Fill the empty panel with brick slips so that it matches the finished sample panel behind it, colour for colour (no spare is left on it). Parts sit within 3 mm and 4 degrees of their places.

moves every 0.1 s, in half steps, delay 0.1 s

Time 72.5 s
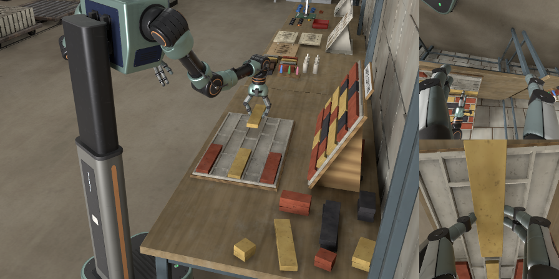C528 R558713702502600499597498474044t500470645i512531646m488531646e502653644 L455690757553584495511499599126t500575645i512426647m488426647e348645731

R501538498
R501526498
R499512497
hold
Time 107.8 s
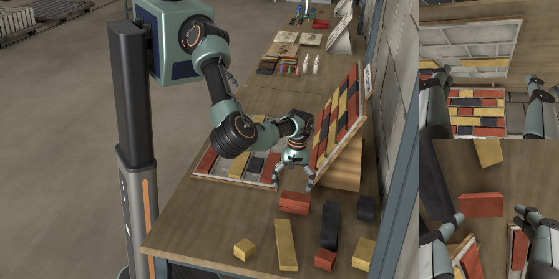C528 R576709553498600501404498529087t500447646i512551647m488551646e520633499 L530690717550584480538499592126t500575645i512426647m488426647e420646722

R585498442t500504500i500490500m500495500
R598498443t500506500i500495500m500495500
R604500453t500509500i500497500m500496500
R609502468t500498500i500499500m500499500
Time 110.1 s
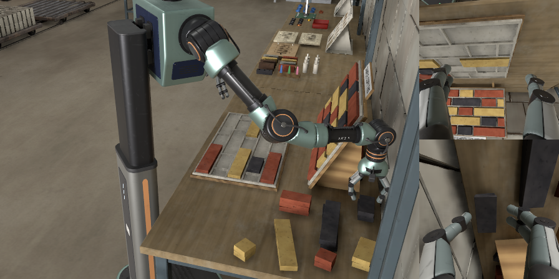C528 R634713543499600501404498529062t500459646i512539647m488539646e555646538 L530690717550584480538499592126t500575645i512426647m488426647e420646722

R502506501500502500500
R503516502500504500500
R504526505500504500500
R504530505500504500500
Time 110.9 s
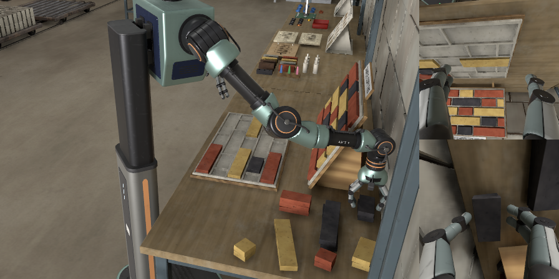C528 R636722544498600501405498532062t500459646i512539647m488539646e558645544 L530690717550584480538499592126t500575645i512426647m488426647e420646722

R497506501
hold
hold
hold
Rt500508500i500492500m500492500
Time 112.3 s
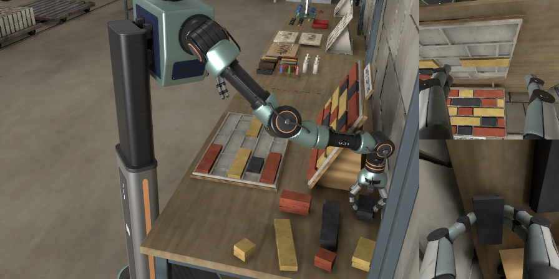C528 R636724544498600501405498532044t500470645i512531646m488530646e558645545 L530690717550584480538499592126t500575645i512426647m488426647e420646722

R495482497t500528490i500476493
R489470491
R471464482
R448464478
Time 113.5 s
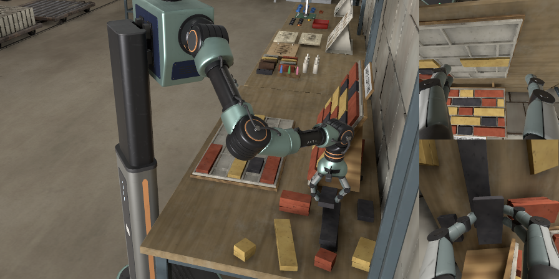C528 R598711540499600500406499533043t500470645i512530646m488530646e529637505 L529690717550584480538499592126t500575645i512426647m488426647e420646722

R406494555
R414496567
R431496582
R455496589
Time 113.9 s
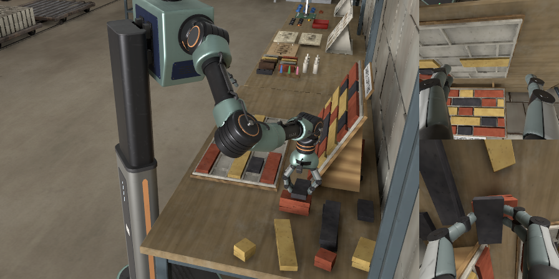C528 R579710552499600501406499533043t500470645i512530646m488530646e521634500 L530690717550584480538499592126t500575645i512426647m488426647e420646722

R479496595
R498498595
R519500596500502500500
R531500599
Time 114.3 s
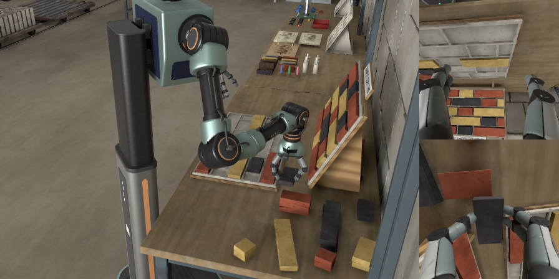C528 R573710570499600501406498533043t500470645i512530646m488530646e511658522 L529690717550584480538499592126t500575645i512426647m488426647e420646722

R537500600
R537498600
R533498593
R526498579
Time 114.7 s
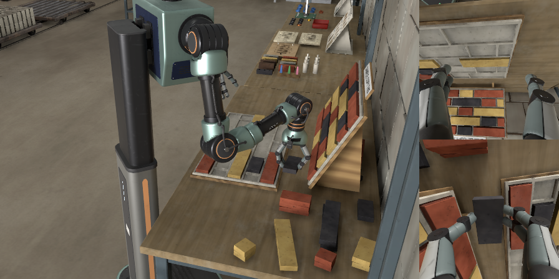C528 R581710591498600501406498534043t500470645i512530646m488530646e512670555 L530690717550584480538499593126t500575645i512426647m488426647e420646722

R519500561
R515498544
R509498524
hold
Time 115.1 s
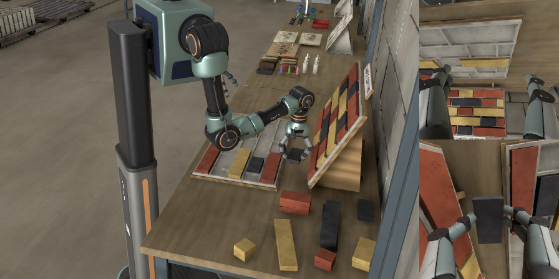C528 R585711606498600501406498534043t500470645i512530646m488530646e515670573 L529690718550584480538499592126t500575645i512426647m488426647e420646722

hold
hold
hold
hold
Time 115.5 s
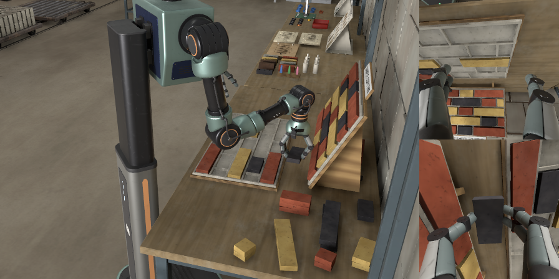C528 R586711607499600501406498534043t500470645i512530646m488530646e515670574 L529690717550584480538499592126t500575645i512426647m488426647e420646722

R500498496
hold
hold
hold
Rt500527491m500477493 B501505502
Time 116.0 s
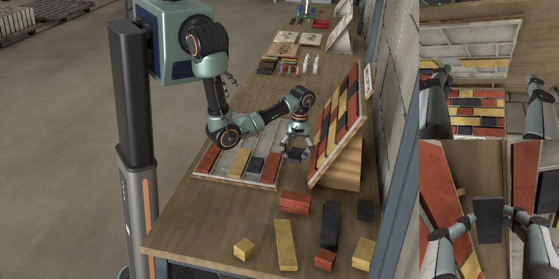C528 R586711606499600501406498534043t500470645i512530646m488530646e516670574 L529690717550584480538499592126t500575645i512426647m488426647e420646722

B503517506
B505533511
B506546516
B507553519
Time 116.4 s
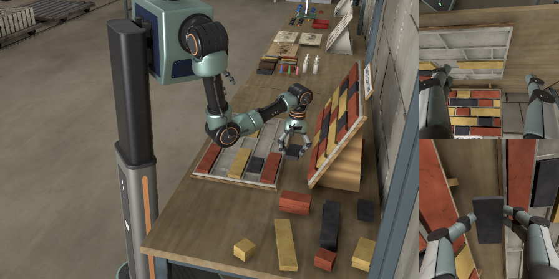C528 R584711616498600502405498532043t500470645i512530646m488530646e515670581 L525689726550585482536499593126t500575645i512426647m488426647e417646727

B507554519
B506546516
B504533511
B502515506
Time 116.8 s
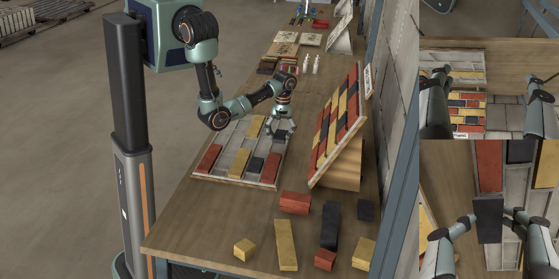C528 R576710646499600500404499527043t500470645i512530646m488530646e509670605 L511690753551584483531500595126t500575645i512426647m488426647e404646746

hold
hold
hold
hold
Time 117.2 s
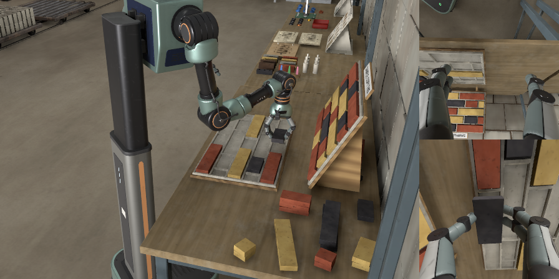C528 R576711645498600501404498526043t500470645i512530646m488530646e508670608 L511689751551584484531499595126t500575645i512426647m488426647e401646748

hold
hold
hold
hold
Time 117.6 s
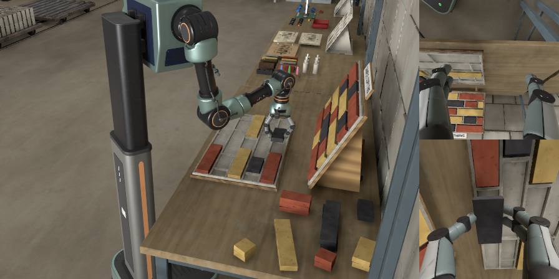C528 R575711647499600501404499526043t500470645i512530646m488530646e508670609 L510690754551584484531500595126t500575645i512426647m488426647e401646749

R501510494
R501522494
R500536496
R500542496
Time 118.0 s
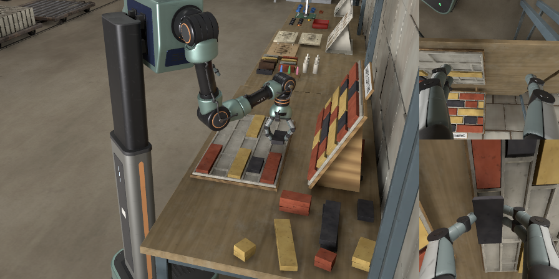C528 R576714646498600501404498526043t500470645i512530646m488530646e508670608 L510690753551584484531499595126t500575645i512426647m488426647e401646749

R500540496
R500530496
R499516497
hold
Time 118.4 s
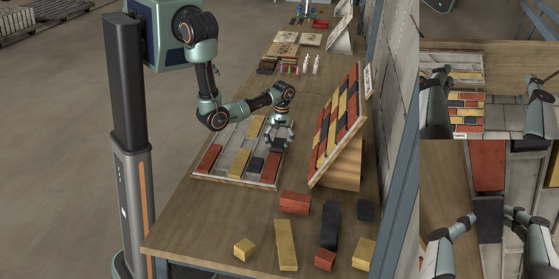C528 R576722646498600501404498526043t500470645i512530646m488530646e507670607 L510690753551584484531499595126t500575645i512426647m488426647e401646749

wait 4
R498496499
hold
hold
hold
R497498501
R496498502500498500500
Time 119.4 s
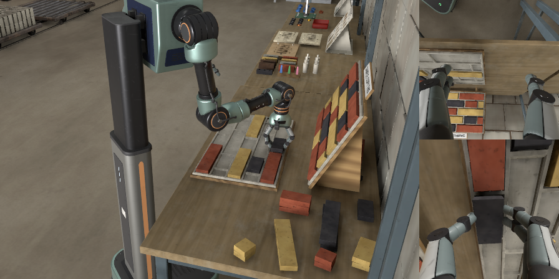C528 R576722646499600501404498526043t500470645i512530646m488530646e507670607 L510690753551584484531499595126t500575645i512426647m488426647e401646749

R495500504
R496502502
R498502499
R498502496
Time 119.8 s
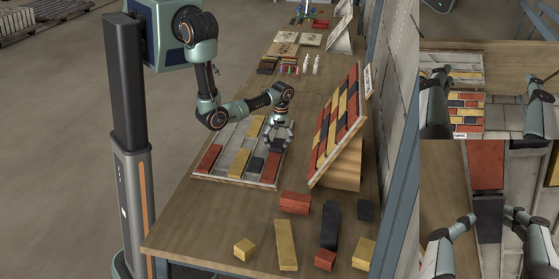C528 R575723647499600501403498525043t500470645i512530646m488530646e506670608 L510690753551584484531499595126t500575645i512426647m488426647e401646749

R498504496
R498504499
R498502499
hold
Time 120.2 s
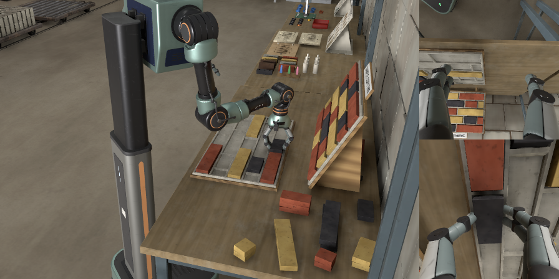C528 R575724647498600501403498525043t500470645i512530646m488530646e506670608 L510690753551584484531499595126t500575645i512426647m488426647e401646749

hold
R499500497t500514497i500488497m500488497
Rt500499500i500499500m500499500
R499498497t500499500i500501500m500502500
Rt500498500i500503500m500503500
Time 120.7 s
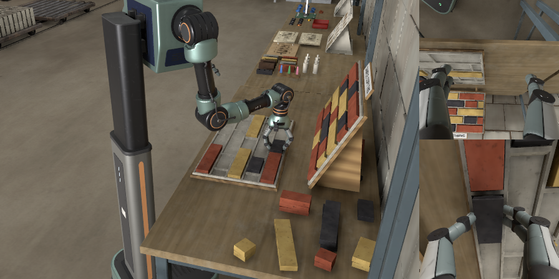C528 R575724647499600501403498525045t500468645i512530646m488530646e506670608 L510690753551584484531499595126t500575645i512426647m488426647e401646749

Rt500498500i500504500m500504500
Rt500494500i500508500m500508500
Rt500493500
Rt500495500i500505500m500505500
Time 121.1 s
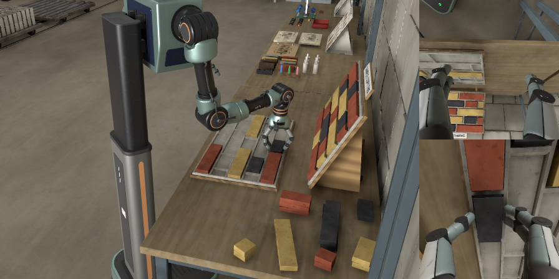C528 R575724647499600501403498525053t500465645i512535647m488534647e506670608 L510690753551584484531499595126t500575645i512426647m488426647e401646749

hold
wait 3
Lt500502498i500503500m500503500
Lt500490503i500516504m500516504
Lt500473508i500521506m500521506
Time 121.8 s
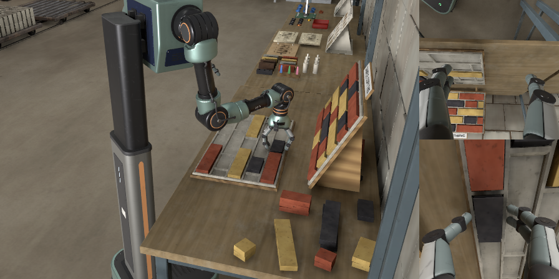C528 R575724647499600501403498525062t500460645i512539646m488539647e506670608 L510690753551584484531499595126t500576645i512428647m488428647e401646749

Lt500473507i500521504m500521504
Lt500470504i500517502m500517502
Lt500466499i500511500m500511500
Lt500467496i500510499m500510499
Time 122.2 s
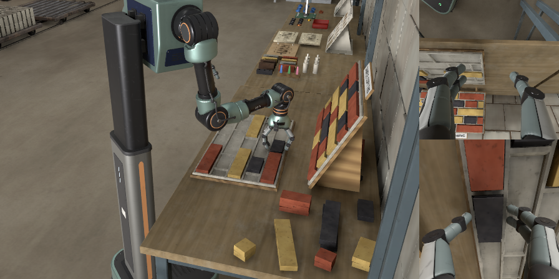C528 R575724647499600501403498525062t500460645i512539646m488539647e506670608 L510690753551584484531499595075t500543652i512452652m488452652e401646749

Lt500467492i500508499m500508499
Lt500469487i500508498m500508498
Lt500471484i500507498m500507498
Lt500473481i500507498m500507498
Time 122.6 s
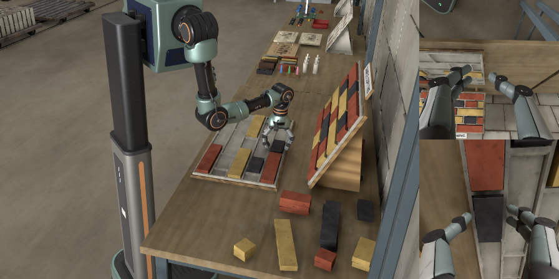C528 R575724647499600501403498525062t500460645i512539646m488539647e506670608 L510690753551584484531499595024t500503643i512462650m488462650e401646749

Lt500476478i500507497m500507497
R498496499 L498498499500498500500t500482478i500506497m500506497
R499486497 L500494504495490501500t500489482i500504498m500504498
R499474497 L501490510489482503500t500496486
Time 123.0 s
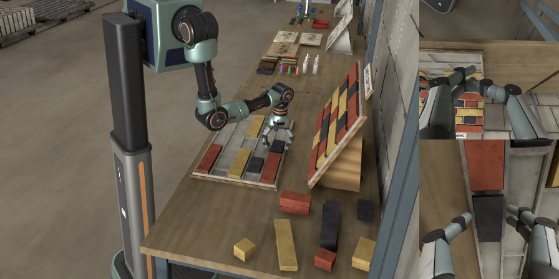C528 R575724647499600501403498525062t500460645i512539646m488539647e506670608 L510690753551584484529500596000t500474617i512470647m488470647e401646749

R501458494 L501484517486478503500t500500496
R501448487 L503480523484476504500t500501497
R507444462 L503474530484474504500t500502497
R511450436 L504470533484472504500t500501497
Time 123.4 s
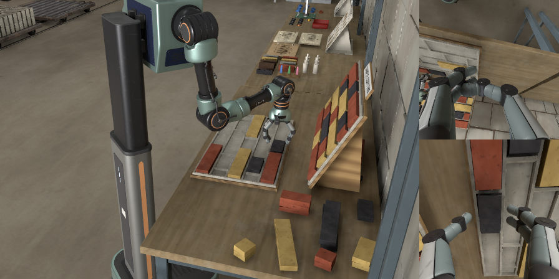C528 R576715645499600501403499525062t500460645i512539646m488539647e507670607 L511687758552584484513511598000t500473608i512471646m488471646e401642753

R511462417 L505468534482472506500t500501496
R510474407 L505466534481470505500t500500495
R512478407 L502468534481470505500
R514472412 L502468534481470505500
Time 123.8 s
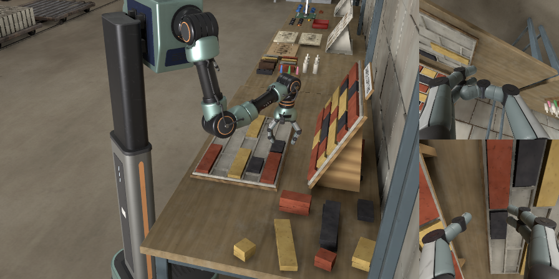C528 R578708628499600501403499525062t500460645i512539646m488539647e513669590 L512680766552584483492524597000t500473603i512471646m488471646e402634760

R514462415 L503468537481470505500
R516452421 L503470537481470505500
R518442432 L505470538481468505500t500500501
R522432445 L505470538481468505500t500499502
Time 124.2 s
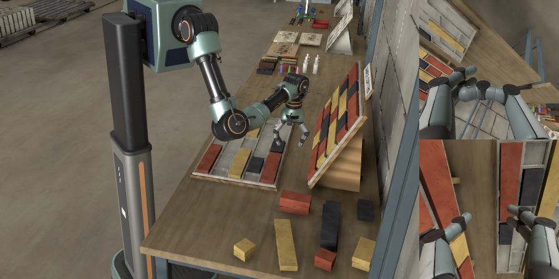C528 R582699611499600500403499525062t500460645i512539646m488539647e521659565 L513674774553583483470537588000t500473601i512471646m488471646e403627765

R522424460 L503470537481470505500t500499502
R525418471 L502470539481470505500t500499502
R524416480 L502470539481468505500t500500502
R526416485 L502470539481468505500
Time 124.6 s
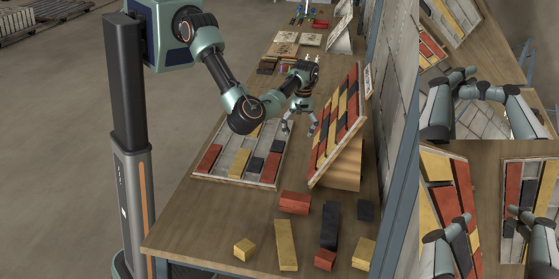C528 R587683604499600501403499525062t500460645i512539646m488539647e532642549 L514668783554583483450547573000t500472604i512471646m488471646e405624768

R523414486 L503470537481470505500t500500501
R521414485 L503470537481472505500
R524414484 L503470537484472504500
R524416484 L504470535484472504500
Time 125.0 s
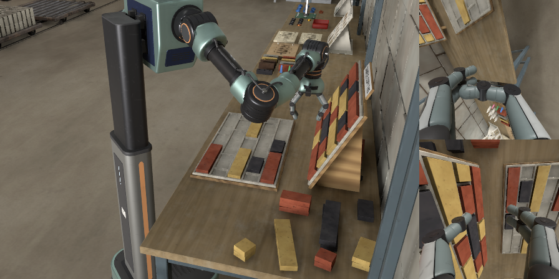C528 R592666601499600501403499525062t500460645i512539646m488539647e540629544 L515663791554582483435554553000t500472605i512471646m488471646e408624770

R521424485 L502472532484474504500
R517438487 L500476526484476504500
R510454487 L500482519485476505500
R505468489501500498500 L500488512486478503500
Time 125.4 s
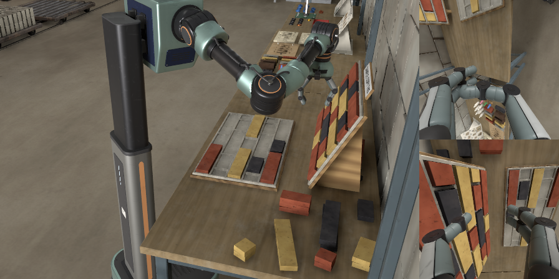C528 R597651599499600501403498525062t500460645i512539646m488539647e546623545 L515658798555582483425557533000t500472605i512471646m488471646e412624771

R501482491 L499492506492486502500
hold
R497498498 L497498498
hold
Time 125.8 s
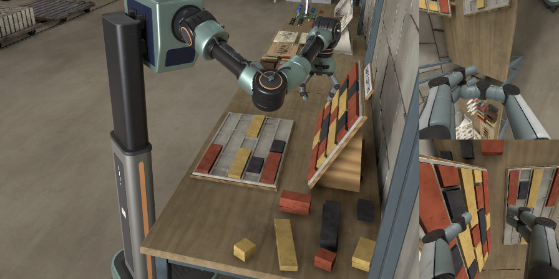C528 R598648597499600501403499526062t500460645i512539646m488539647e547620544 L516657799555582484422557523000t500472605i512471646m488471646e414625771

hold
hold
B501501498
B502505493
B504510485
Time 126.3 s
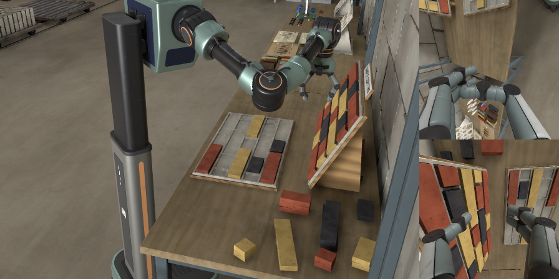C528 R597648597499600501403499526062t500460645i512539646m488539647e547620544 L516657799555582484422557524000t500472605i512471646m488471646e414625771

B507515476
B509521468
B512526461
B514530453
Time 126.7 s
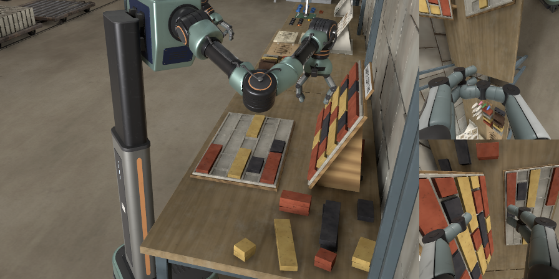C528 R593648593499600502406499533062t500460645i512539646m488539647e540620545 L527656801554582480424557530000t500472605i512471646m488471646e422625780

B517534446
B518537441
B520541434
B522545428
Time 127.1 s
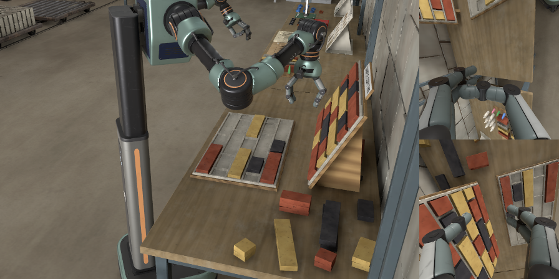C528 R583648588500600502412499548062t500460645i512539646m488539647e524620548 L551657803550582471429557542000t500472605i512471646m488471646e442625798

B524548424
B525550420
B527552417
B527553416
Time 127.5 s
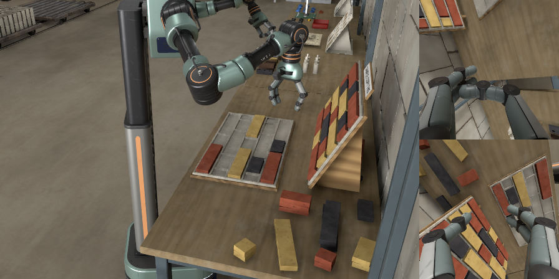C528 R567648583500600502425499566062t500460645i512539646m488539647e501620556 L584657800542582461441557556000t500472605i512471646m488471646e476625818

B528554413
B527553414
B528554413
B527553415
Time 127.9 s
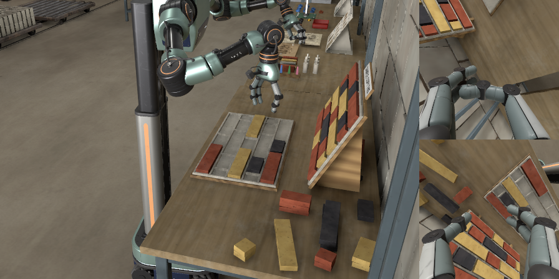C528 R548648581500600502444499583062t500460645i512539646m488539647e478620572 L619657787531582452457557569000t500472605i512471646m488471646e518625832

B526551418
B526550419
B525549422
B523546427
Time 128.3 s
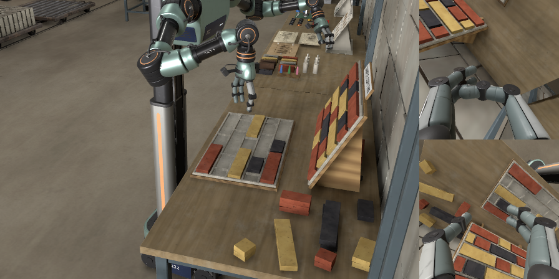C528 R533648583501600501463499593062t500460645i512539646m488539647e460620592 L645657770520582446472557577000t500472605i512471646m488471646e562625834

B521543431
B519538438
L494496499 B517535443
B515531450
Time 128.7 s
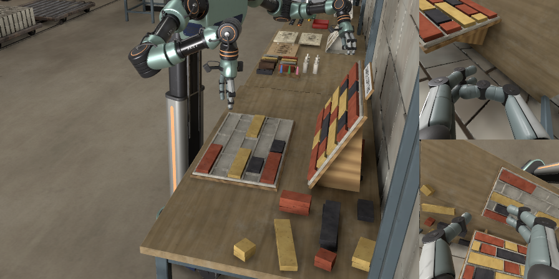C528 R518648589501600501484499599062t500460645i512539646m488539647e449620611 L669657746507582443490557581000t500472605i512471646m488471646e598625828

B513527458
B510522465
B507517474
B505511482
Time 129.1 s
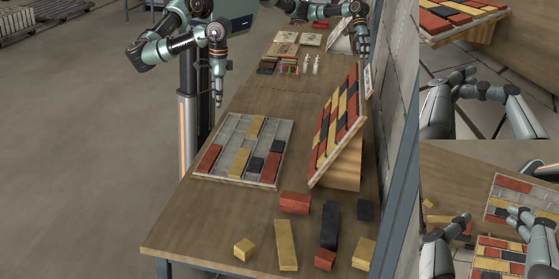C528 R511648593501600501496499600062t500460645i512539646m488539647e444620624 L679657731501582443499557582000t500472605i512471646m488471646e620625821

B503507490
hold
hold
hold
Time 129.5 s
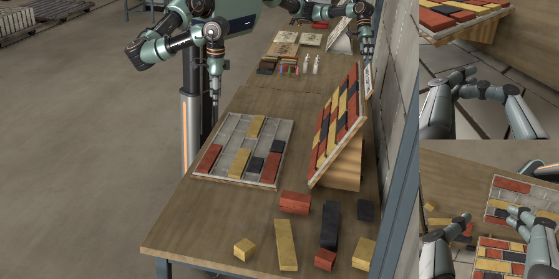C528 R509648594501600501498499600062t500460645i512539646m488539647e443620628 L680657728499582443501557582000t500472605i512471646m488471646e625625819

hold
hold
hold
R498504503 L499504502
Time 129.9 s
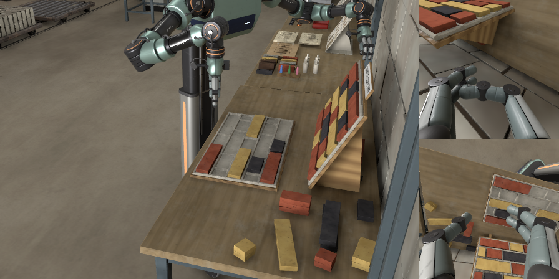C528 R509648594501600501498499600062t500460645i512539646m488539647e444620628 L680657728499582443501557582000t500472605i512471646m488471646e625625818

R496514502e503520499 L496514502e499520497
R496528502e503534499 L496526502e501532498
R497538501e504546500 L496536502e501542498
R497546501e502546501 L499544502e499548497
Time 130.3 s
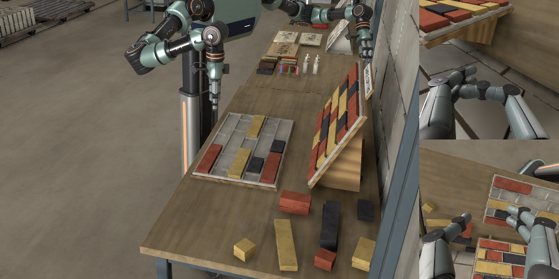C528 R509652594501600501498499600062t500460645i512539646m488539647e443623628 L680661728499582443501557582000t500472605i512471646m488471646e625628819

R499556502e501550503 L499556502e498554496
R498548503e502548501 L499548502e498550496
R496538502e503544499 L498538503e499544497
R496540502e503546499 L498540503e501546498
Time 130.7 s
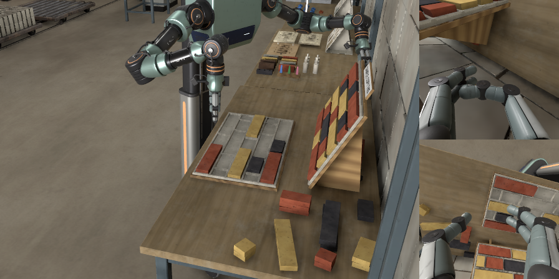C528 R509663594501600501498499600062t500460645i512539646m488539647e443633628 L680672728499582443501557582000t500472605i512471646m488471646e625638818

R497544501e503548499 L496544502e499550497
R499544502e504548500 L497544501e500548496
R499538502e504546500 L499538502e500544496
R496536502e503542499 L499534502e502542497
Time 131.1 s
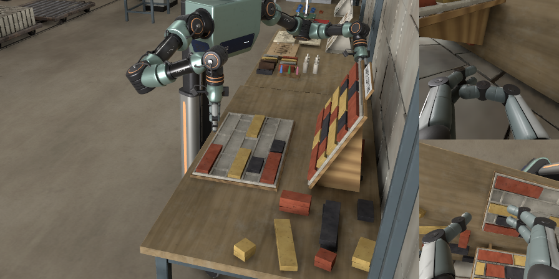C528 R509672594501600501498499600062t500460645i512539646m488539647e443642628 L680681728499582443501557582000t500472605i512471646m488471646e625647818

R496542502e503546499 L499540502e501546498
R496544502e503548499 L496542502e499548497
R499542502e504548500 L498544503e499548497
R499540502e504548500 L499542502e499546497
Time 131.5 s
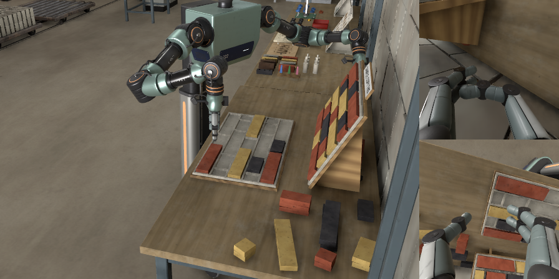C528 R509681594501600501498499600062t500460645i512539646m488539647e443651628 L680690728499582443501557582000t500472605i512471646m488471646e625656818

R497536501e503544499 L499538502e500544496
R497540501e503546499 L497540501e501546498
R496542502e503548499 L496540502e501546498
R498536503e505546499 L499534502e502542497
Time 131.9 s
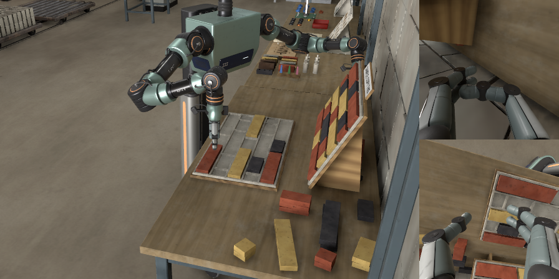C528 R509689594501600501498499600062t500460645i512539646m488539647e443660628 L680698728499582443501557582000t500472605i512471646m488471646e625665818

R498526503e507542497 L499526502e504538498
R497512501 L499512502
hold
hold
